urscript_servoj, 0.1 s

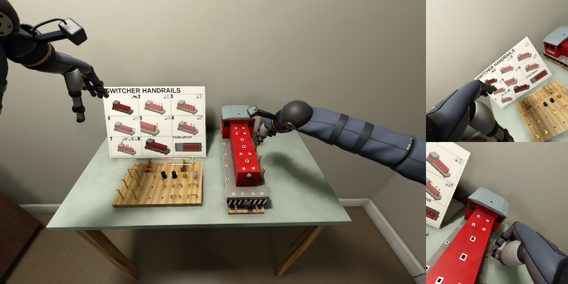R joints 82 47 -82 100 -127 65 -112, 631 -181 948, 7 17 -98, 99 -11 5, 0, tips 16 43 125, 16 55 125, 6 44 68, -10 41 61, -21 40 56. L joints 74 43 -27 105 57 -115 33, 539 288 1153, 0 0 -100, -100 0 0, 96, tips 15 12 123, 21 -106 124, 4 -106 125, -13 -107 122, -28 -104 102. Torso joints 652. Base. Camera 135 -2 1373, 76 -2 -65, -2 -100 0
servoj([1.4231, 0.8129, -1.4360, 1.7425, -2.2190, 1.1417, -1.9482]) # right
rq_move(255) # right
set_thumb([0.016, 0.043, 0.125]) # right
set_index([0.016, 0.055, 0.125]) # right
set_middle([0.006, 0.044, 0.068]) # right
set_ring([-0.010, 0.041, 0.061]) # right
set_little([-0.021, 0.040, 0.056]) # right
servoj([1.2877, 0.7572, -0.4693, 1.8357, 1.0017, -2.0134, 0.5831]) # left
rq_move(0) # left
set_thumb([0.015, 0.012, 0.123]) # left
set_index([0.021, -0.106, 0.124]) # left
set_middle([0.004, -0.106, 0.125]) # left
set_ring([-0.013, -0.107, 0.122]) # left
set_little([-0.028, -0.104, 0.102]) # left
set_torso([0.652])
set_base([0.000, 0.000, 0.0000])

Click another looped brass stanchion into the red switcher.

servoj([1.4184, 0.8189, -1.4371, 1.7502, -2.2237, 1.1389, -1.9445]) # right
set_thumb([0.017, 0.047, 0.123]) # right
set_index([0.016, 0.051, 0.124]) # right
set_middle([0.006, 0.044, 0.069]) # right
set_base([0.000, 0.000, -0.0001])
